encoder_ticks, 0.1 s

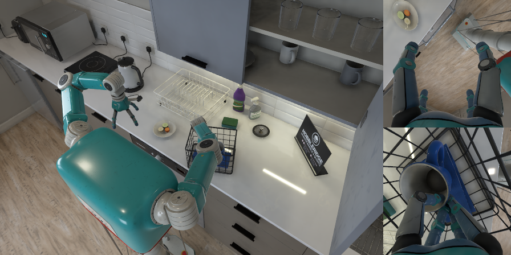R joints 81 -1 -97 39 -96 71 112, 536 -15 90, 15 -19 -97, -59 77 -24, 8, tips 0 -14 118, 7 0 128, 0 6 128, 1 0 125. L joints 66 77 -31 140 -64 106 -9, 271 277 396, 0 0 -100, 0 -100 0, 126, tips 0 73 123, 73 0 123, 0 -73 123, -73 0 123. Torso joints 671. Camera -227 -597 1326, 50 46 -74, 62 -78 -6
2971,2042,945,2488,956,2854,3318,8,0,-14,118,7,0,128,0,6,128,1,0,125,2799,2928,1690,3636,1316,3251,1948,126,0,73,123,73,0,123,0,-73,123,-73,0,123,671

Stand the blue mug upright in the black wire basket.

2969,2041,942,2487,953,2852,3320,0,0,-4,111,-41,0,87,0,-41,86,40,0,88,2800,2928,1690,3636,1316,3251,1948,126,0,73,123,73,0,123,0,-73,123,-73,0,123,671
